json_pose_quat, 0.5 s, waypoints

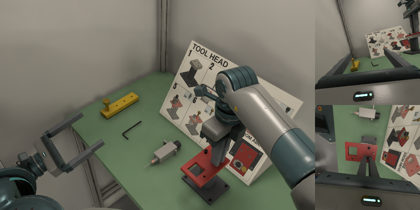R 527 -314 151, 0 0 -100, 97 -25 0, 9. L 421 86 98, 93 -28 23, -27 -96 -9, 128. Base. Camera 58 -461 788, 58 44 -69, 60 -80 0
{"right": {"position": [0.527, -0.314, 0.151], "rotation": [0.002, -0.789, -0.614, 0.001], "gripper": 0.009}, "left": {"position": [0.421, 0.086, 0.098], "rotation": [0.077, 0.608, -0.120, 0.781], "gripper": 0.128}, "base": [0.000, 0.000, 0.000]}

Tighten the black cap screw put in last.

{"right": {"position": [0.528, -0.313, 0.152], "rotation": [0.003, -0.665, -0.747, 0.001], "gripper": 0.024}, "left": {"position": [0.421, 0.087, 0.099]}}
